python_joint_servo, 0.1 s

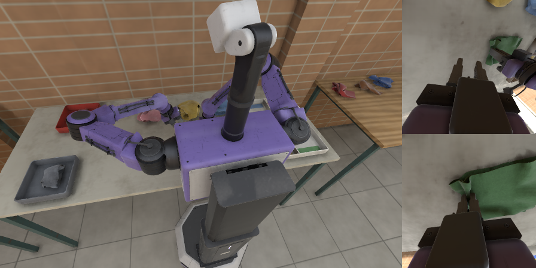R joints 118 2 36 104 -50 -42 81, 423 -41 816, 0 0 -100, 5 -100 0, 8. L joints 94 58 72 119 -63 -65 71, 430 119 902, 0 -42 -91, -2 -91 42, 30. Torso joints 754. Base. Camera -283 189 1667, 63 -17 -76, -23 -97 3
right.servo_j([2.059, 0.027, 0.623, 1.812, -0.879, -0.741, 1.422])
right.gripper.move(0.008)
left.servo_j([1.642, 1.008, 1.259, 2.069, -1.097, -1.127, 1.240])
left.gripper.move(0.030)
torso.move(0.754)
base.move(0.000, 0.000, 0.000)

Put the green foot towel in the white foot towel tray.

right.servo_j([2.055, 0.030, 0.623, 1.810, -0.878, -0.746, 1.420])
right.gripper.move(0.004)
left.servo_j([1.641, 1.005, 1.259, 2.066, -1.096, -1.127, 1.239])
